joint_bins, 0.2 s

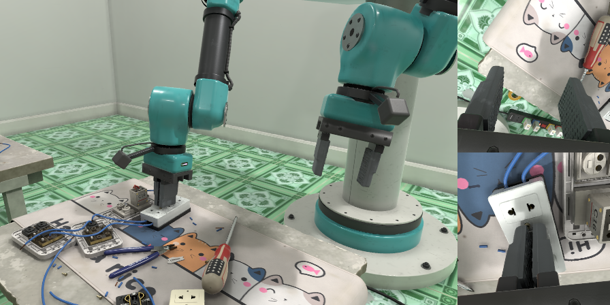R joints 3 110 46 -53 23 36, 703 -109 325, 13 2 -99, 15 -99 0, 4. L joints 21 80 97 -146 21 161, 619 233 468, 26 -2 -97, 60 -78 17, 56. Camera 1073 484 660, -64 -70 -32, -74 67 1

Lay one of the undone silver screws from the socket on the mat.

128 127 131 126 128 130 16 128 128 128 128 128 128 152
